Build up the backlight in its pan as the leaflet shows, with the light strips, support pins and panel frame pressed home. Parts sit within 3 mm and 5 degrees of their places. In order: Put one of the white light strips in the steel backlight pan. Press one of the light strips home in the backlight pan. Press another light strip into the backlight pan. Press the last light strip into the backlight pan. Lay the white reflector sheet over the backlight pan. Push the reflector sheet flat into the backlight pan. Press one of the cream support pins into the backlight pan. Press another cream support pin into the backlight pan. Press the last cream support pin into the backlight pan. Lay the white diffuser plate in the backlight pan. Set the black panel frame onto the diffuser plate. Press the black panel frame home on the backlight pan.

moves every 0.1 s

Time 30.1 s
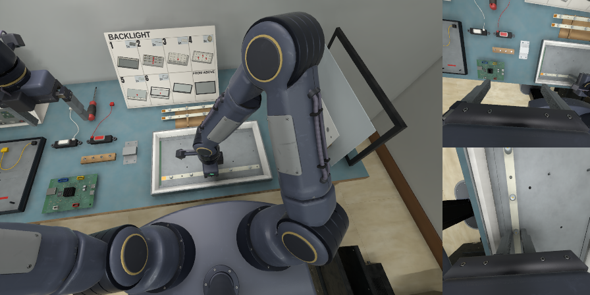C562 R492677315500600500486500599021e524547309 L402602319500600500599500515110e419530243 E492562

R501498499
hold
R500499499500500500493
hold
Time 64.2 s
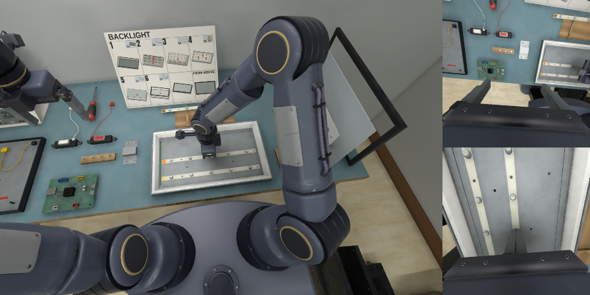C562 R489676332500600500486500599000e530552316 L402602319500600500599500515110e419530243 E492562

R496475528
R495484540
R494492548
R495497547
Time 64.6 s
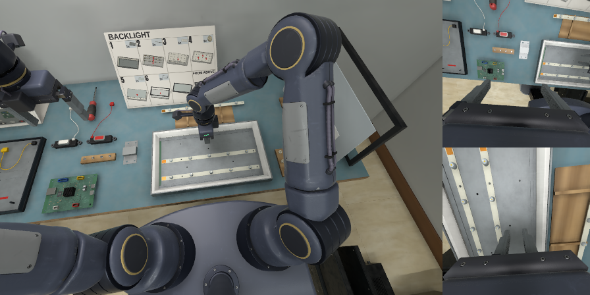C562 R487668347500600500486500599026e534554320 L402602319500600500599500515110e419530243 E492562

R495499546
R495499547
R495500548
R494500548
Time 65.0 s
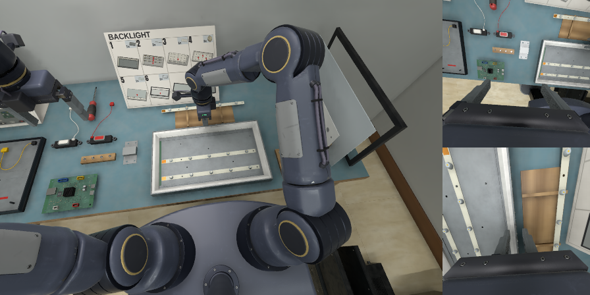C562 R485668367500600499486501599026e533563327 L402602319500600500599500515110e419530243 E492562

R494499547
R494500547
R495505543
R496511537
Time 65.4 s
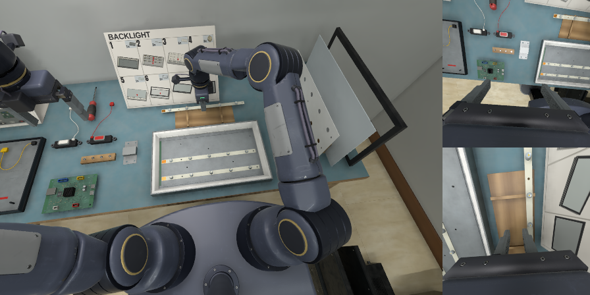C562 R482669386500600499486501599026e529576333 L402602318500600500599500515110e419530243 E492562

R498516524
R499518512
R500512504
hold
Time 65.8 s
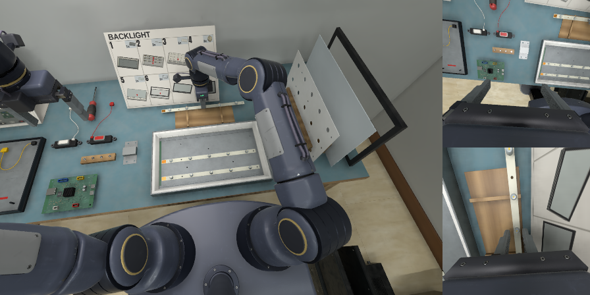C562 R481675393500600499486501599026e525586335 L402602318500600500599500515110e419530243 E492562

hold
hold
hold
R500503499
R499507499
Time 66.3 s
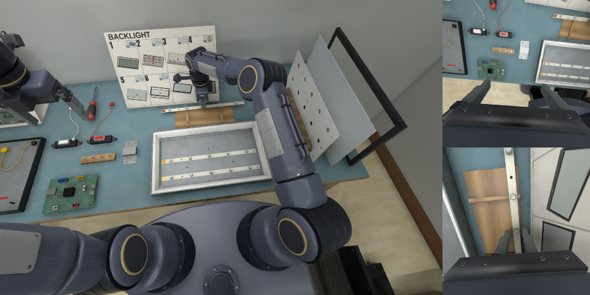C562 R481676393500600500486500599026e525586335 L402602318500600500599500515110e419530243 E492562

R500508499
R500505499
R501502499
hold
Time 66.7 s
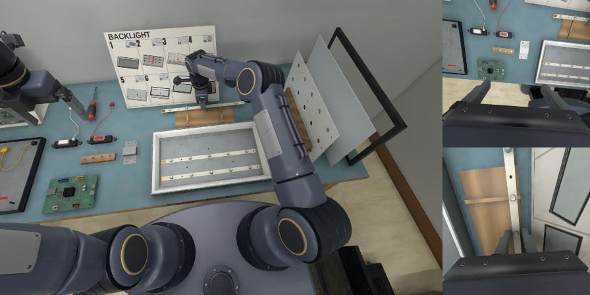C562 R481678393500600500486500599026e525588336 L402602318500600500599500515110e419530243 E492562

R501499499500500500492
hold
hold
hold
R501500499500500501492
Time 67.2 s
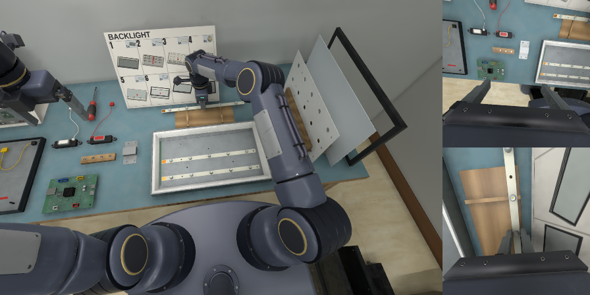C562 R481678393500600500486500599013e525588336 L402602318500600500599500515110e419530243 E492562

hold
R501499499500500500495
hold
hold
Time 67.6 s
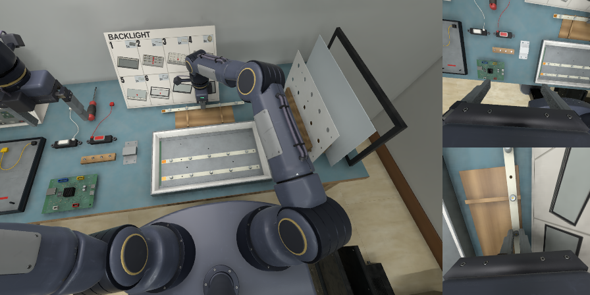C562 R481678393500600500486500599011e525588336 L402602318500600500599500515110e419530243 E492562

hold
R501495499500500500495
R501489499
R501480497
R501476492
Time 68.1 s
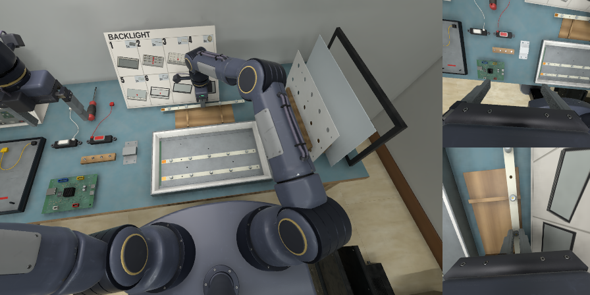C562 R481675392500600500486500599011e525585335 L402602318500600500599500515110e419530243 E492562

R503477481
R505482469
R507489462
R507495460
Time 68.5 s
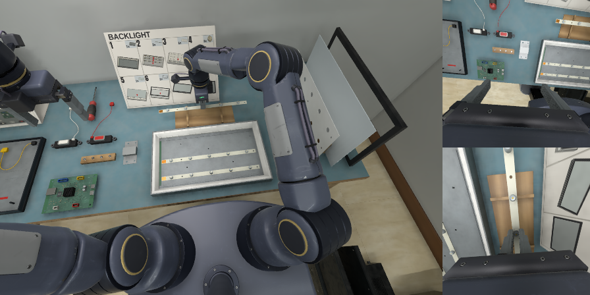C562 R482667382500600500486500599011e530572331 L402602318500600500599500515110e419530243 E492562

R507499459
R507499458
R507500458
R506501459
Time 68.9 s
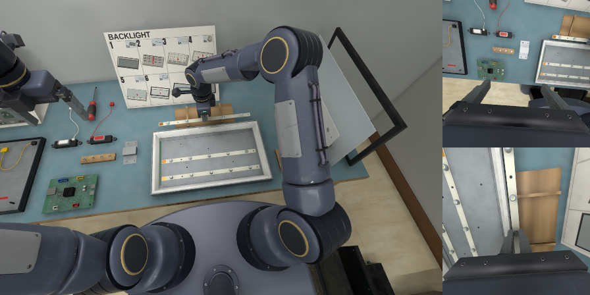C562 R484667368500600500486500599011e534561326 L402602318500600500599500515110e419530243 E492562

R506504460
R506508464
R504513472
R503516482
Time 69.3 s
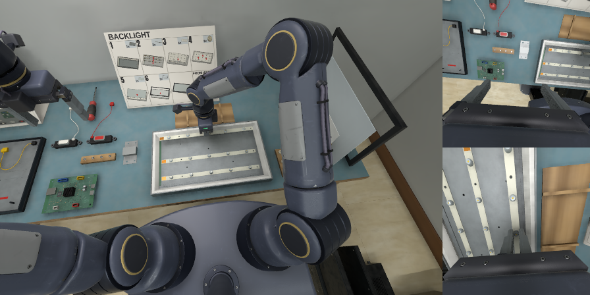C562 R487670351500600500486500599011e533556322 L402602319500600500599500515110e419530243 E492562

R502517491
R501514496
R500508499
R501503499
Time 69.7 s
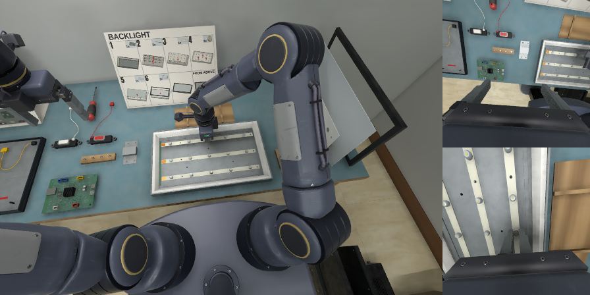C562 R487677349500600500486500599011e531559323 L402602319500600500599500515110e419530243 E492562

hold
hold
R500501500
R500504500
R500505499
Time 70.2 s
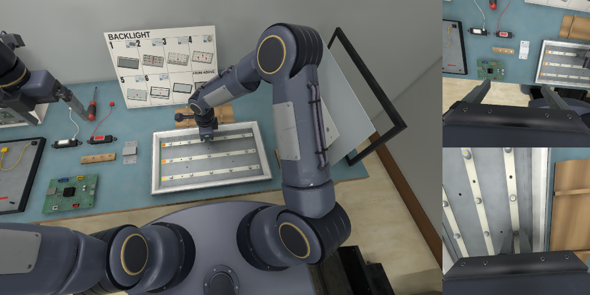C562 R487677349500600500486500599011e531559323 L402602319500600500599500515110e419530243 E492562

R500504499
R500503499
R501502500
R501502500
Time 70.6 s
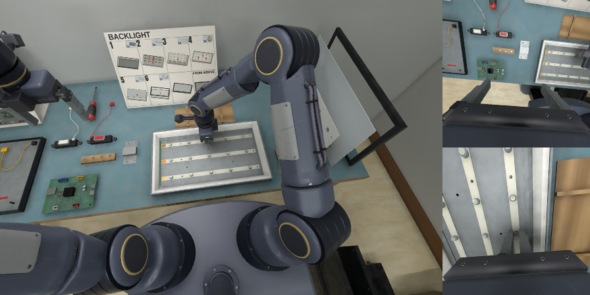C562 R487679349500600500486500599011e530560324 L402602319500600500599500515110e419530243 E492562

R501504500
R501504500
R501506500
R501507500
R501508500
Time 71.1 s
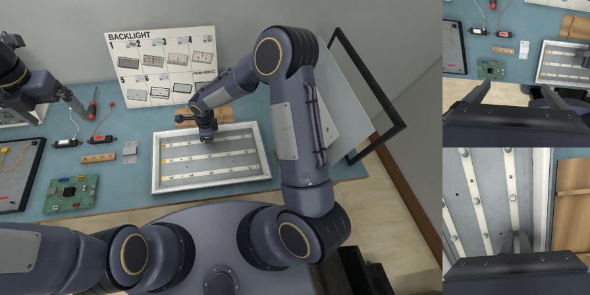C562 R487679349500600500486500599011e530560324 L402602319500600500599500515110e419530244 E492562

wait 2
R501507500
R501505500
R501502500
R501501500500500500515
R500500500500500500508
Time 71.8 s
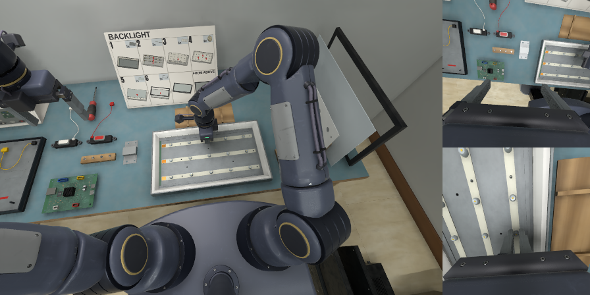C562 R487679349500600500486500599011e530560324 L402602319500600500599500515110e419530243 E492562

hold
hold
hold
hold
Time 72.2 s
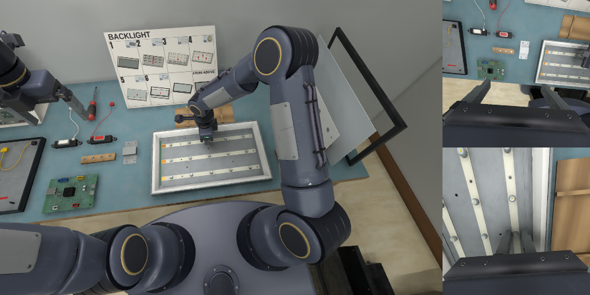C562 R486679349500600500486500599019e530560324 L402602319500600500599500515110e419530243 E492562

hold
hold
R501500499501500500497
R501500499501500500496
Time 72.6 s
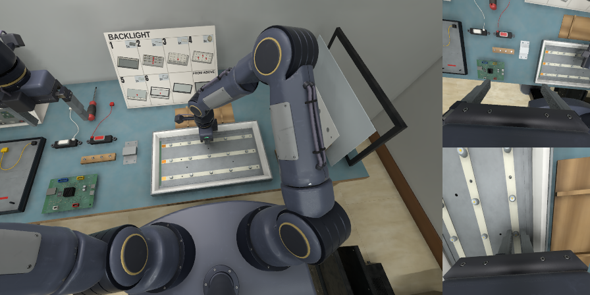C562 R486679349500600500486500599015e530560324 L402602319500600500599500515110e419530243 E492562

hold
R501499500500500500497
hold
R501499500
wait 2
R501498500
R501497500
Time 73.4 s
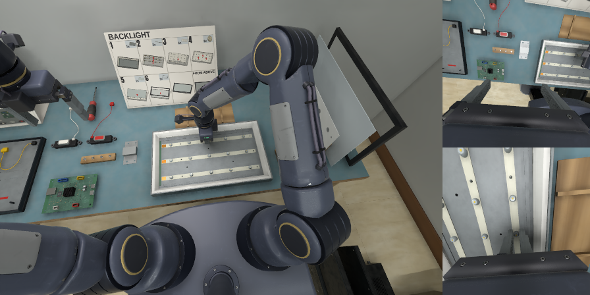C562 R487679349500600500486500599013e530560324 L402602319500600500599500515110e419530243 E492562

R501496500
R501496500
R501496499
R500497499
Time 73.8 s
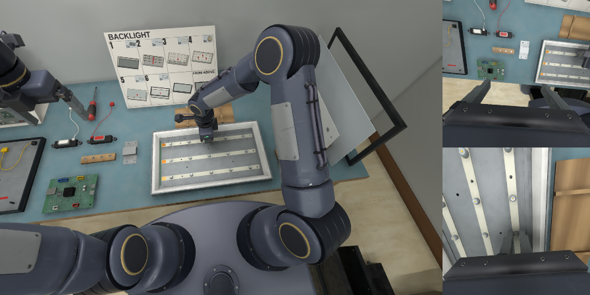C562 R487678349500600500486500599013e530559323 L402602319500600500599500515110e419530243 E492562

R500497499
R501497499
R501497499
R501497499
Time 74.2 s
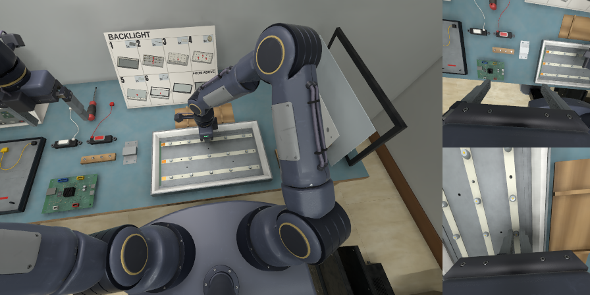C562 R487677349500600500486500599013e530559323 L402602319500600500599500515110e419530243 E492562

hold
hold
hold
R501501499500501501500
R501503499
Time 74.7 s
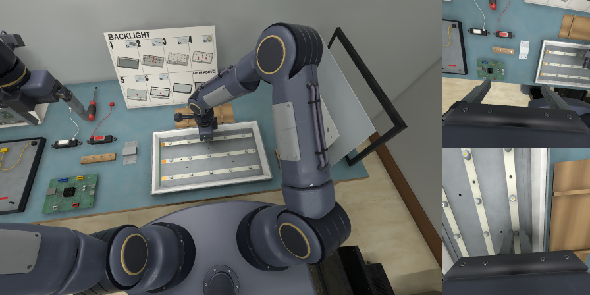C562 R487677349500600500487500599013e531559323 L402602319500600500599500515110e419530243 E492562

R501504499
R501504499
hold
hold
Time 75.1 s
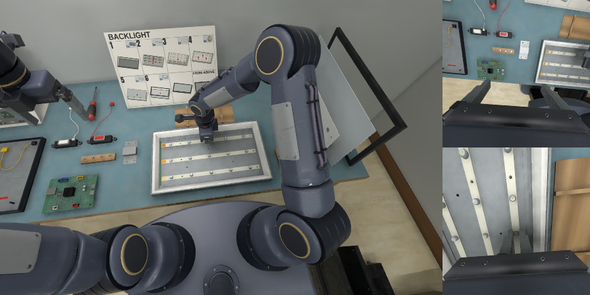C562 R487679349499600500487500599013e530560324 L402602319500600500599500515110e419530243 E492562

hold
R500499499500500500496
hold
R500501499
R501502499500500500504
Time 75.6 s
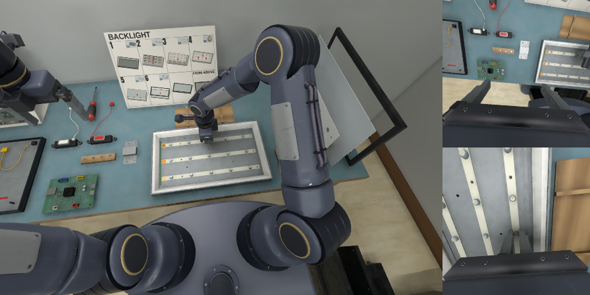C562 R486679349500600500487500599012e530560324 L402602319500600500599500515110e419530243 E492562

R501503500
R501504500500500500504
R501504500
R501506500
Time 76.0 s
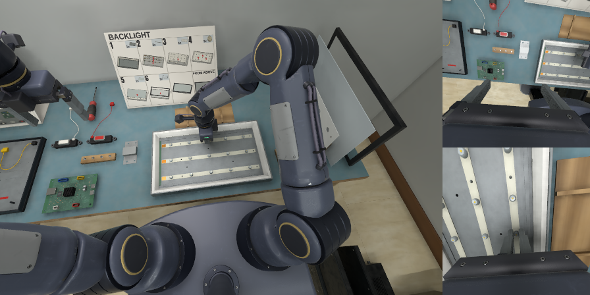C562 R486679349500600500487500599011e530560324 L402602319500600500599500515110e419530243 E492562

R501507500
R501508500
R501509500
hold
hold
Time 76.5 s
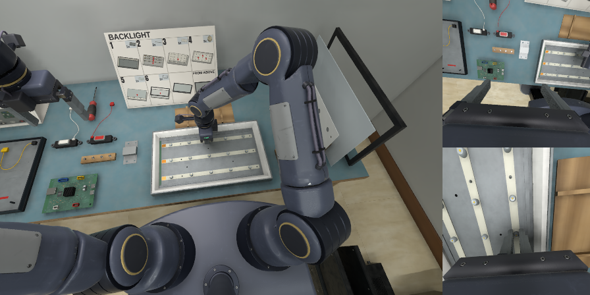C562 R486680349500600500487500599012e530561325 L402602319500600500599500515110e419530244 E492562

hold
R501505500
R501504500
R501502500
R501501500
R501499500
R501498500500500500514
R501498500500500500507
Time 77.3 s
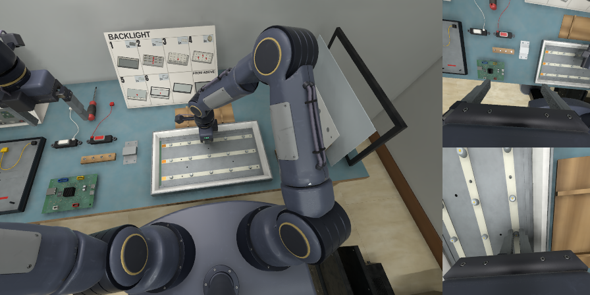C562 R487680349500600500487500599012e530560324 L402602319500600500599500515110e419530243 E492562

hold
hold
hold
hold
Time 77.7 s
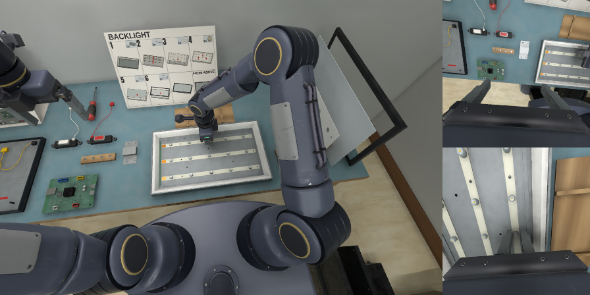C562 R487679349500600500487500599019e530560324 L402602319500600500599500515110e419530243 E492562

hold
hold
R501499499500500500497
R501499499500500500496
hold
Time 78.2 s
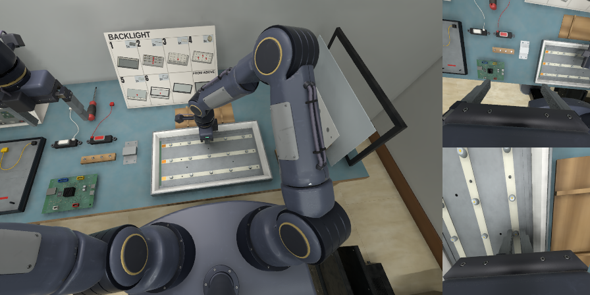C562 R487679349500600500487500599015e530560324 L402602319500600500599500515110e419530243 E492562

R501500499500500500497
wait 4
R500499500
R500498500
R501497500
R501496500
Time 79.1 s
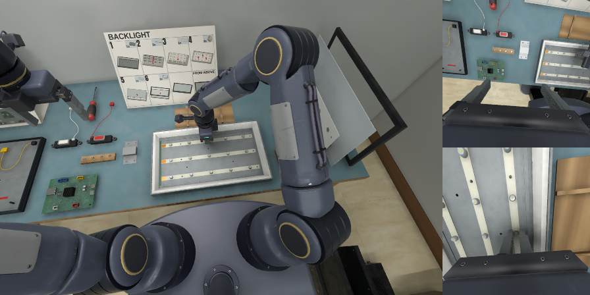C562 R487679349500600499487501599013e530560324 L402602319500600500599500515110e419530243 E492562

R501495500
R500495499501500500496
R500495499501500500509
R501497499500500500497
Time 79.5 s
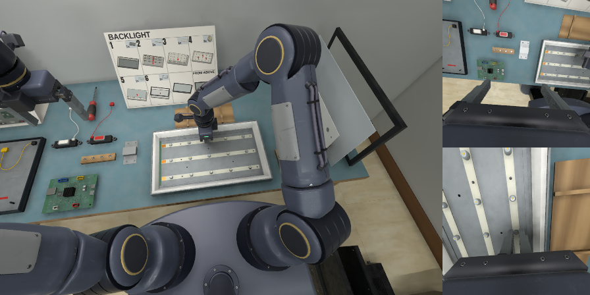C562 R487677349500600500487500599012e530559323 L402602319500600500599500515110e419530243 E492562

R502497499
R501498499
R501498499
R501499499500500500497
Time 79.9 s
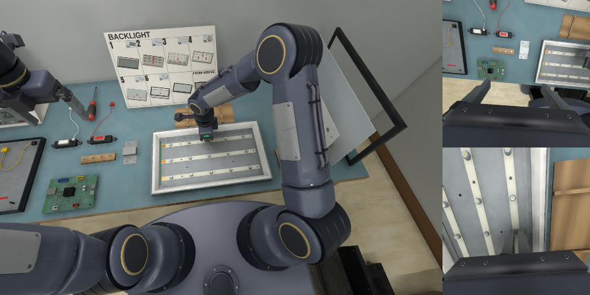C562 R487677349500600500487500599000e531559323 L402602319500600500599500515110e419530243 E492562

R501499499
hold
hold
R503484501500500500540
R507468502500501500540
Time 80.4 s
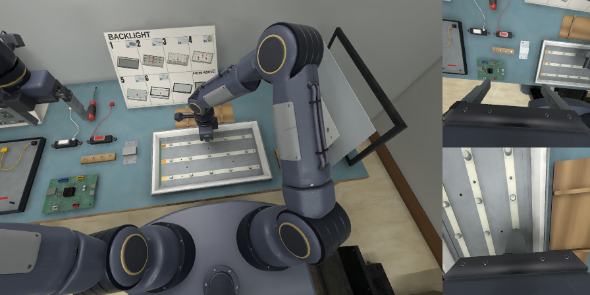C562 R487675349500600500487500599000e532558322 L402602319500600500599500515110e419530243 E492562

R515458504500505500540
R523456505500509500540
R527457506500511500540
R528459506500512500530
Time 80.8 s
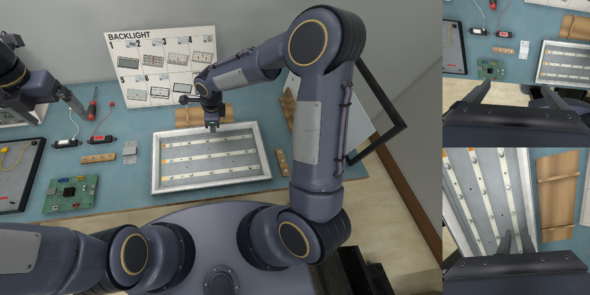C562 R495658352500600500497500600028e542548315 L402602319500600500599500515110e419530243 E492562

R531465506500514500500
R535473506500516500500
R537477507500517500500
R536478507500517500500
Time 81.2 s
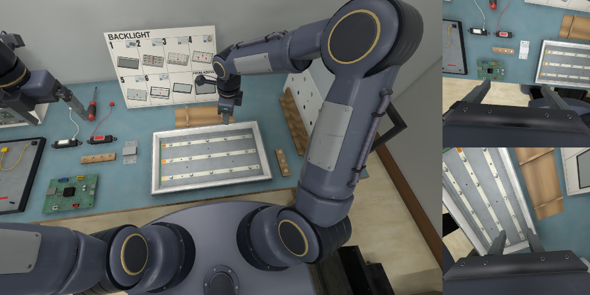C562 R508645354500600500519500598044e552541307 L402602319500600500599500515110e419530243 E492562

R537478507500517500500
R538479506500517500500
R537479507500517500500
R537478507499518499500
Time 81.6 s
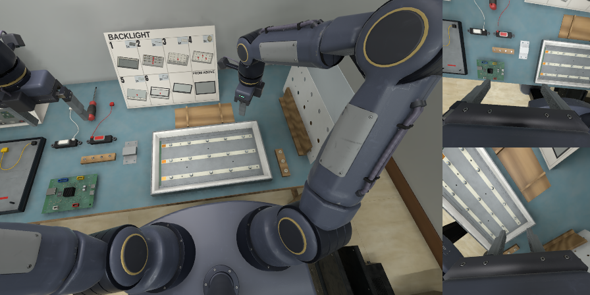C562 R523637358500600500542500591044e560538300 L402602319500600500599500515110e419530243 E492562

R537477507499518500500
R537478507500517500500
R537478507501517500500
R538478507500518499500
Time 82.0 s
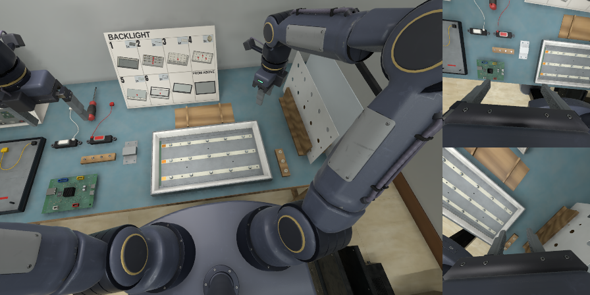C562 R538627361500600500564500577044e565535295 L402602319500600500599500515110e419530243 E492562

R536478507500517499500
R534480507500516500500
R522487504500510500500
R510495501
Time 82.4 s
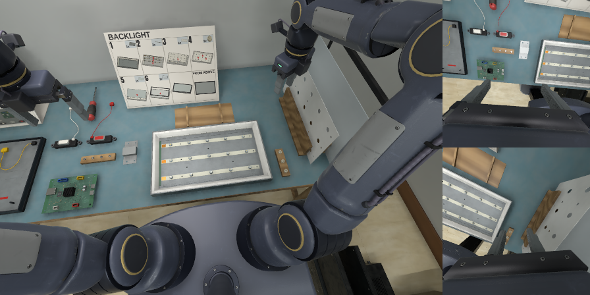C562 R551620364500600500579500562044e568535292 L402602319500600500599500515110e419530243 E492562

R501499499
R500500499500500500500
R502499499500501500500
R514497502500508500500
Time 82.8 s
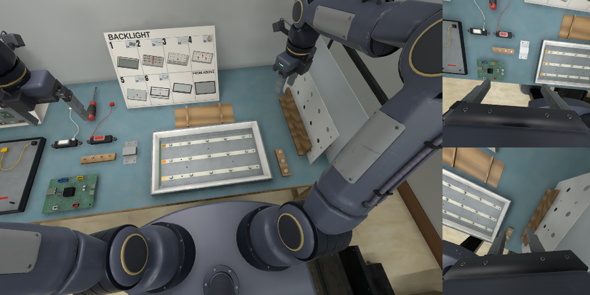C562 R552620364500600500579500561044e568535292 L402602319500600500599500515110e419530243 E492562

R527494505500514500500
R535493507500518500500
R537493508500519500500
R536493508500519500500
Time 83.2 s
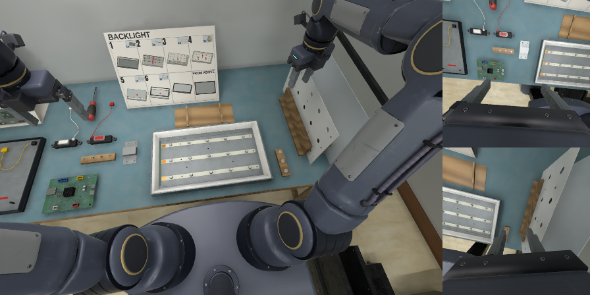C562 R564617367500600500591500542044e570535292 L402602319500600500599500515110e419530243 E492562

R536495508500519500500
R537504508500518500500
R537513508501516499500
R524512505501510499500
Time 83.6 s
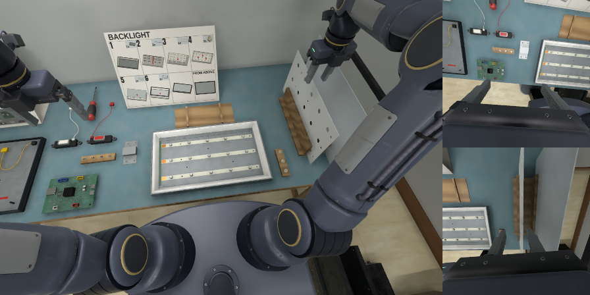C562 R579619370500600500598500517044e572538296 L402602319500600500599500515110e419530243 E492562

R510505501500504500500
hold
R500499499
R499500499501500500486
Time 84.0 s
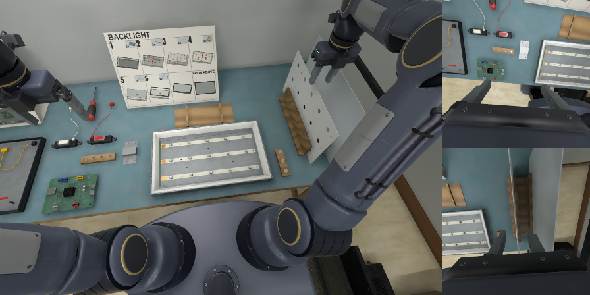C562 R581620371500600500599500514044e572539297 L402602319500600500599500515110e419530243 E492562

R499508499
R500516499
R500521499
R500521500
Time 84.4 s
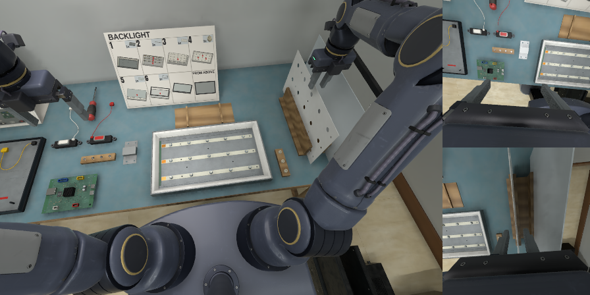C562 R581627371500600500599500514030e572539298 L402602319500600500599500515110e419530243 E492562

R499518499
R500514499
R500507499
hold
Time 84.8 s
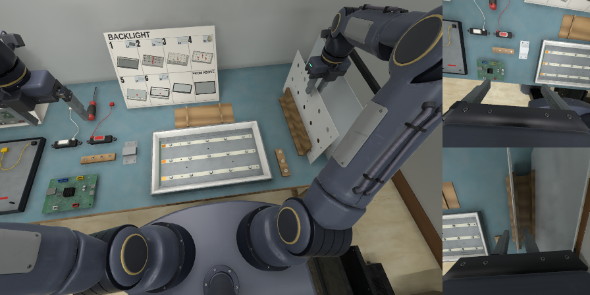C562 R581632371500600500599500514030e572541300 L402602319500600500599500515110e419530243 E492562

R500500499
R500499499500500500470
hold
hold
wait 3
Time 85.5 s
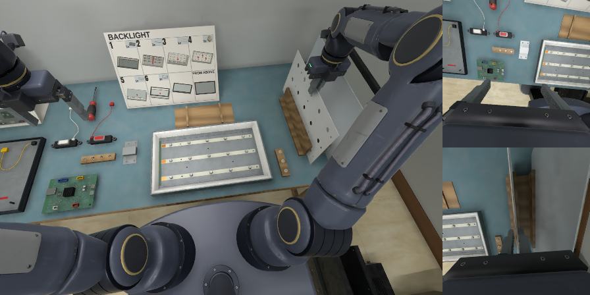C562 R581632371500600500599500514003e572541300 L402602319500600500599500515110e419530243 E492562

hold
hold
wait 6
R500494499
R500488499
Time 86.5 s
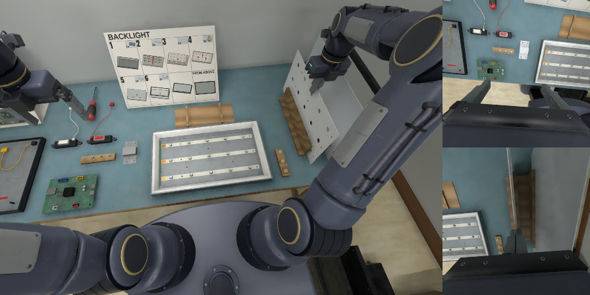C562 R581631371500600500599500514001e572541300 L402602319500600500599500515110e419530243 E492562

R500479499
R499472498
R499469499
R500469499
